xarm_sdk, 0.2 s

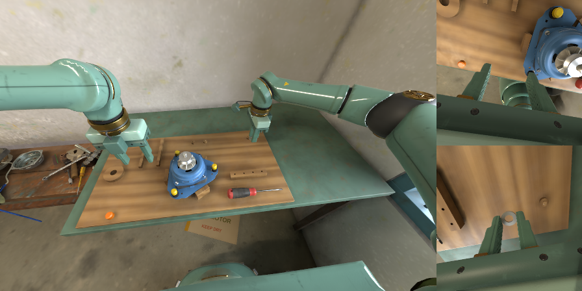R 564 -197 96, -1 1 -100, 100 0 -1, 23. L 427 188 191, 0 1 -100, 0 -100 -1, 56. Base. Camera 163 -9 523, 65 -7 -75, -11 -99 0
right.set_servo_cartesian([564.0, -197.0, 95.7, -179.2, -0.4, 90.2])
right.set_gripper_position(177)
left.set_servo_cartesian([426.7, 188.4, 191.1, -179.6, -0.2, 0.2])
left.set_gripper_position(429)
base.move(0.0, 0.0, 0.0)

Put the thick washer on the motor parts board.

right.set_servo_cartesian([574.0, -219.9, 63.6, -179.6, -0.2, 90.2])
right.set_gripper_position(0)
left.set_servo_cartesian([437.3, 137.0, 191.7, -179.9, -0.4, 0.2])
base.move(0.2, -0.2, 0.0)
